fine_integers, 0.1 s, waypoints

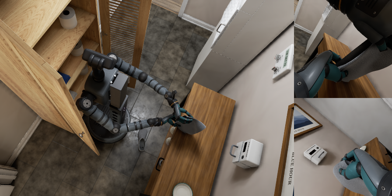R -616 -25 1058, -100 0 5, 1 100 9, 8, tips 13 36 124, 22 59 126, 4 59 127, -12 57 122, -28 54 110. L -588 -25 878, -98 6 -19, 6 100 0, 14, tips 17 -34 124, 21 -62 126, 4 -63 125, -13 -58 122, -28 -59 109. Camera -346 549 2402, 4 -39 -92, -91 -39 13
-61561,-2459,105817,655,-15148,-723,835,1297,3552,12408,2178,5863,12577,422,5911,12658,-1244,5670,12204,-2832,5356,10952,-58756,-2550,87802,-557,-17618,-468,1372,1701,-3386,12413,2085,-6227,12567,423,-6289,12478,-1289,-5823,12178,-2787,-5921,10909

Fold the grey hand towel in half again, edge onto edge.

-61572,-2408,105917,718,-15162,-607,0,1624,5294,11819,2083,4851,12250,412,5179,12365,-1209,5383,12084,-2704,5313,10907,-58721,-2462,87596,-638,-17661,-583,0,1584,-4300,12150,2027,-5459,12355,435,-6085,12408,-1274,-5683,12121,-2783,-6033,10906
